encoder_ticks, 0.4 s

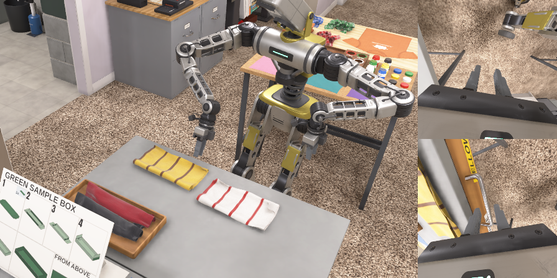R joints 78 32 -112 99 -133 56 -15, 486 -108 806, 42 7 -91, -89 -19 -42, 30. L joints 76 82 -92 134 83 -84 -35, 273 299 912, -11 -1 -99, -99 -5 11, 30. Torso joints 433. Base. Camera 1580 835 1952, -62 -51 -59, -66 75 5
2932,2410,777,3174,532,2682,1873,30,2918,2983,1001,3572,2991,1096,1648,30,433,0,0,2048

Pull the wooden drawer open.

2906,2389,775,3120,524,2655,1863,30,2918,2983,1001,3572,2991,1096,1648,30,433,0,0,2048
